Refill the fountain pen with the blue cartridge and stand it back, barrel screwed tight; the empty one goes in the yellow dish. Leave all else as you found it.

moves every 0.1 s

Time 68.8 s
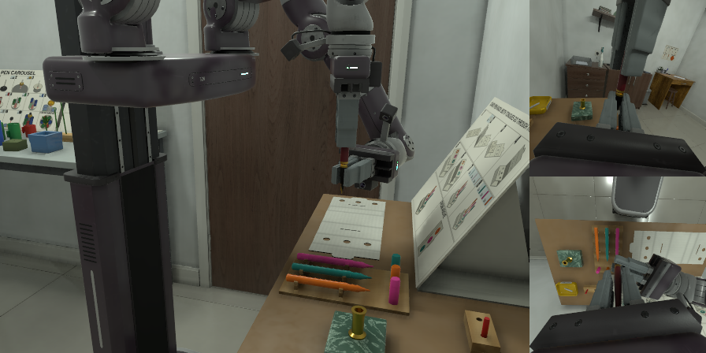C517 R527539415500600501496499600019e487424424 L527549413441500420420500559011e526496485

R499499500499446500500
R499499500499446500500
R499499501499447500500
R499499501499446499500
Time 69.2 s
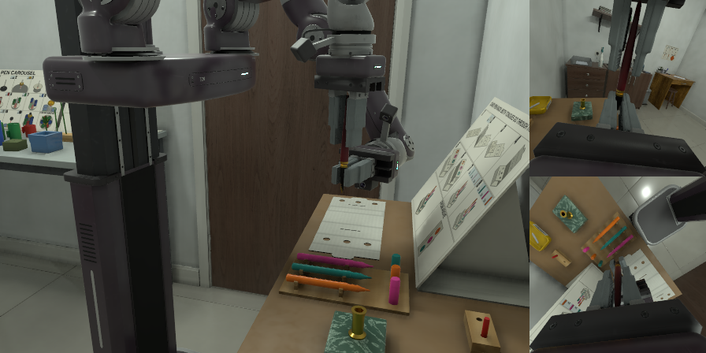C517 R527539415500600500424500564019e488424424 L527549413441500420420500559011e526496485

R499499501500446499500
R499499500500446500500
R499499500499446500500
R499499501499446499500
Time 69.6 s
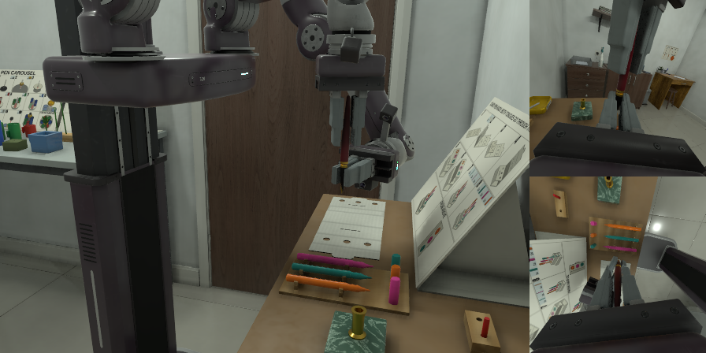C517 R527539414500600500401500486019e487424424 L527549413441500420420500559011e526496485

R499499501499446499500
R499499500499447500500
R499499500500446500500
R499499501500450500500
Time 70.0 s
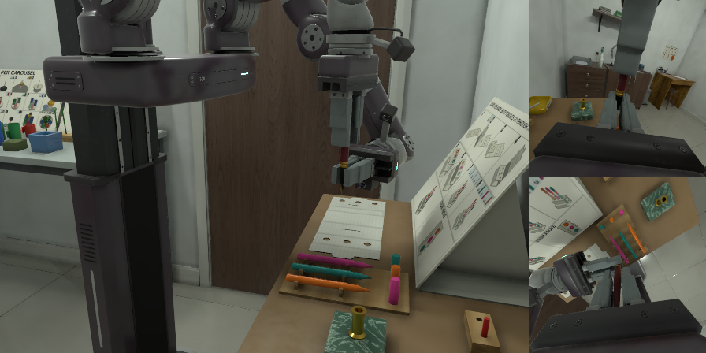C517 R527539414500600500443500418019e487424424 L527549413441500420420500559011e526496485

R499499501500470500500
R499499501500490500500
hold
R499499500500500499480
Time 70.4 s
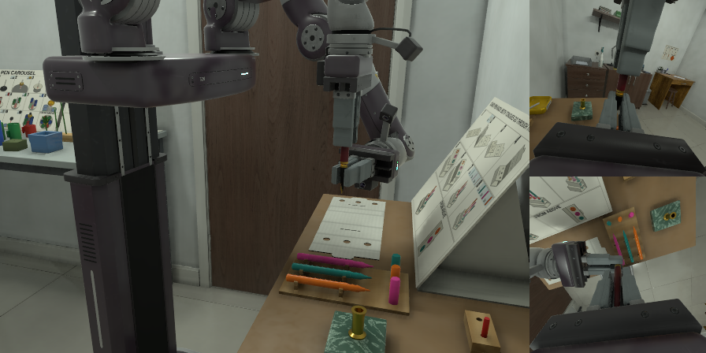C517 R527539415499600500459500409019e487424424 L527549413441500420420500559011e526496485

hold
hold
R499499501
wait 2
R499499501500523500500
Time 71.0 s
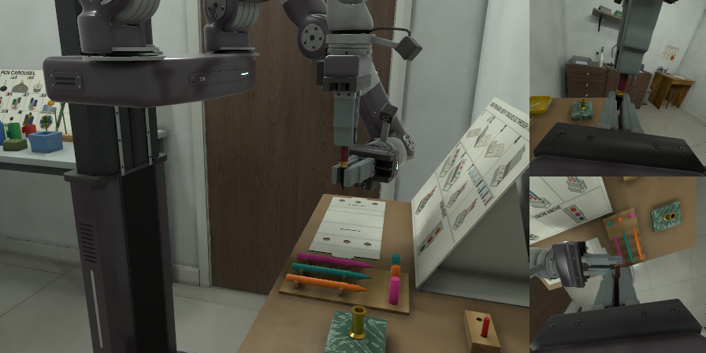C517 R527539414500600500459500409011e487424424 L527549413441500420420500559011e526496485

R499499501500547500500
R499499501501553500500
R499499501501554500500
R499499501501554500500
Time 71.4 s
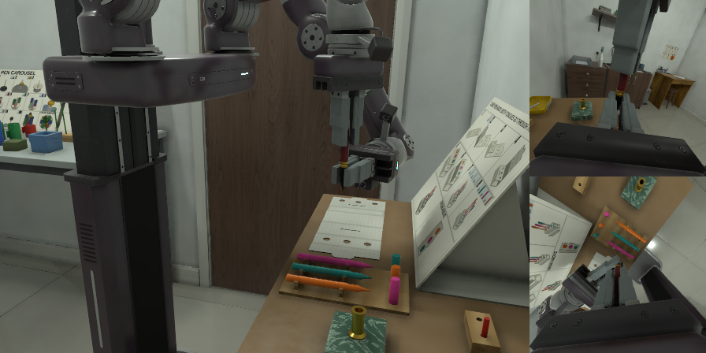C517 R527539414500600500407500464011e487424424 L527549413441501420420500559011e526496485

R499499501501554500500
R499499501501554500500
R499499501501554500500
R499499501501554500500
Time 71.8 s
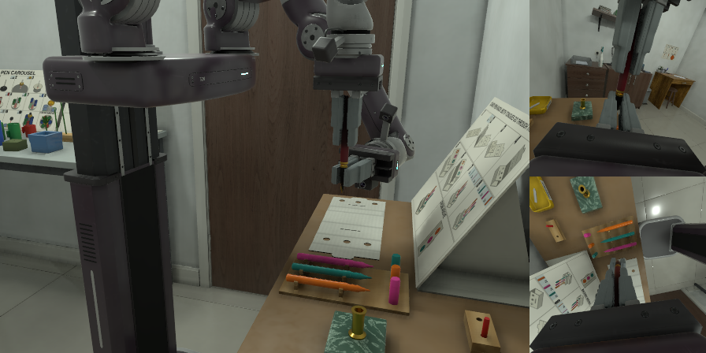C517 R527539415500600500411500545011e487424424 L527549413441501420420500559011e526496485

R499499501501553500500
R499499500501555500500
R499499500501554500500
R499499501500553500500
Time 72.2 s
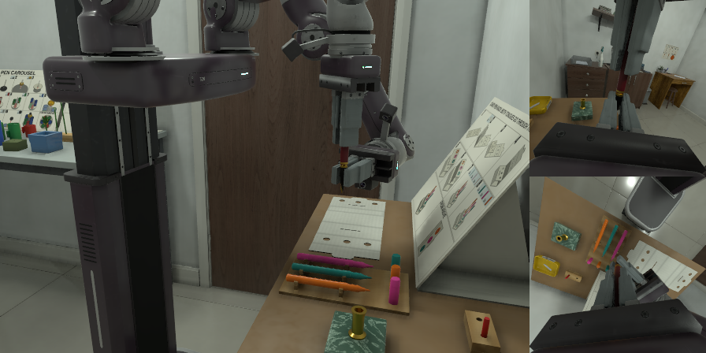C517 R527539414500600500473500596011e487424424 L527549413441501420420500559011e526496485

R499499501500554500500
R499499501501555500500
R499499501501554500500
R499499501500554500500
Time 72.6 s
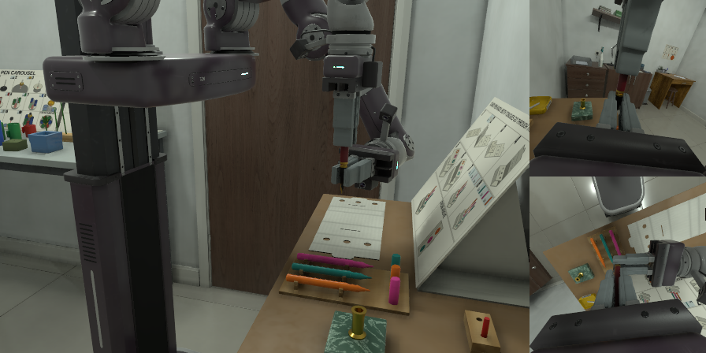C517 R527539415499600500553500585011e488424424 L527549413441500420420500559011e526496485

R499499501500554499500
R499499500501553499500
R499499500501554500500
R499499501500554500500
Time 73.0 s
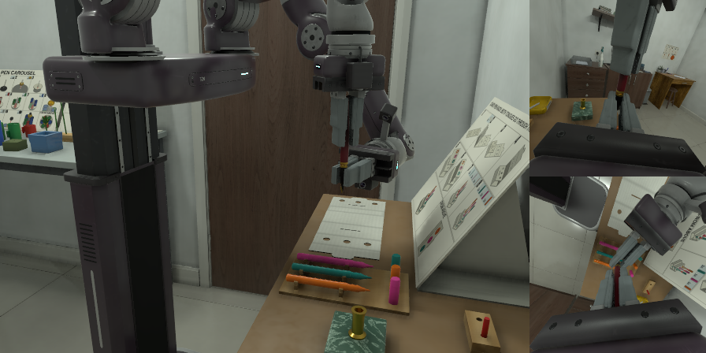C517 R527539414499600500599501516011e488424424 L527549413441501420420500559011e526496485

R499499501500553500500
R499499501500554500500
R499499500500554500500
R499499500500554500500
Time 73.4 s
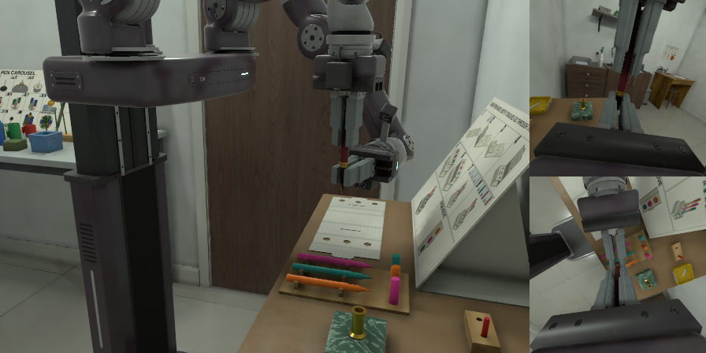C517 R527539415499600500578501438011e488424424 L527549413441500420420500559011e526496485

R499499501500553500500
R499499501500554500500
R499499501500550500514
R499499500500531500508
